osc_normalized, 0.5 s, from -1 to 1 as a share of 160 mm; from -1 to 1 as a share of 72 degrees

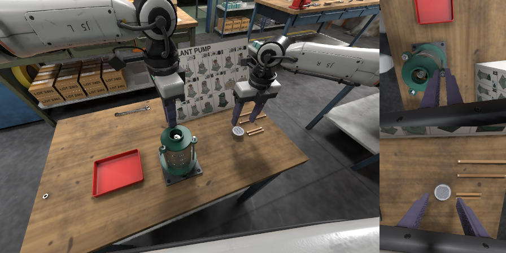R 495 -262 94, 1 0 -100, 9 -100 0, 64. L 443 11 187, 0 0 -100, 96 29 0, 12. Base. Head -7 50. Camera 146 -10 512, 63 -8 -77, -12 -99 0

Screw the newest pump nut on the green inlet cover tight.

[0.000, 0.000, 0.000, 0.000, 0.000, 0.000, 0.00, 0.002, -0.004, -0.002, 0.003, 0.002, -0.802, 0.85, 0.000, 0.000, 0.000, 0.000, 0.000]
